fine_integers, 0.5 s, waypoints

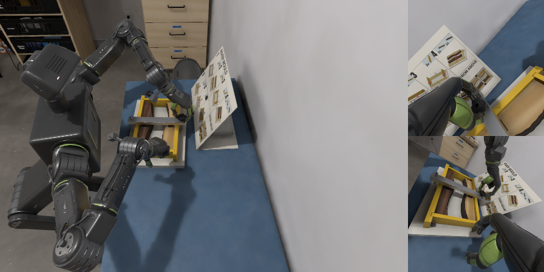R 320 -180 125, 0 0 -100, 65 76 0, 49, tips 15 15 125, 24 79 125, 7 79 125, -10 40 66, -21 39 59. L 462 29 111, 0 1 -100, -91 40 1, 29, tips 16 -24 124, 24 -68 126, 6 -68 126, -10 -43 56, -22 -42 51. Base. Camera 334 -766 946, 18 61 -77, 97 -24 4
32017,-17992,12510,-10953,-29421,-8,4863,1541,1493,12451,2367,7861,12507,676,7851,12498,-977,4006,6614,-2086,3918,5942,46176,2864,11076,-17143,26305,121,2926,1587,-2353,12430,2400,-6779,12573,649,-6780,12574,-1044,-4258,5579,-2189,-4166,5077,0,0,0

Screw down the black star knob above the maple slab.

31969,-18002,12523,-10882,-29494,52,4861,1548,1502,12453,2344,7903,12485,679,7841,12499,-981,4004,6616,-2152,3926,5861,46089,2844,11082,-4166,31154,70,1463,1629,-4003,11945,2212,-5596,12275,598,-5819,12159,-1068,-4284,5545,-2132,-4123,5099,-34,35,5
